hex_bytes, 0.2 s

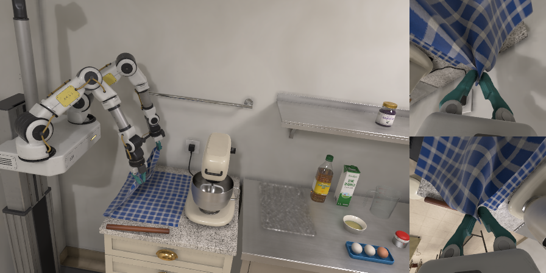R -211 814 1219, 18 98 5, 72 -17 68, 2. L -174 814 1564, 20 96 20, -48 -8 87, 2. Camera 1005, 4 42 91, 99 -10 0

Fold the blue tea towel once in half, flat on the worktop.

6EC8CE9B279577D8D0FFF7126F09B28A57A8710FFF
